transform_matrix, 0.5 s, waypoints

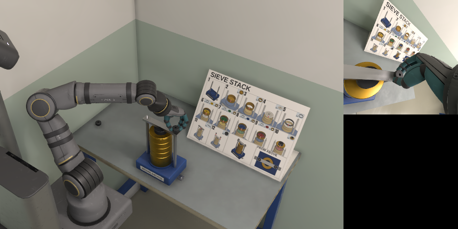R 374 -142 243, -1 1 -100, 82 -57 -1, 18, tips 12 26 104, 17 55 105, 3 56 105. Base. Camera -506 -713 1207, 63 42 -65, 56 -83 1
matrix: 0.567 0.824 -0.008 0.374 0.824 -0.567 0.012 -0.142 0.006 -0.013 -1.000 0.243; gripper: 0.018; thumb: 0.012 0.026 0.104; index: 0.017 0.055 0.105; middle: 0.003 0.056 0.105
base: 0.000 0.000 0.000

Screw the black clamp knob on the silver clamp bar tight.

matrix: 0.981 -0.192 -0.001 0.375 -0.192 -0.981 -0.003 -0.143 0.000 0.003 -1.000 0.243; thumb: 0.012 0.025 0.104; index: 0.017 0.056 0.105; middle: 0.003 0.058 0.105
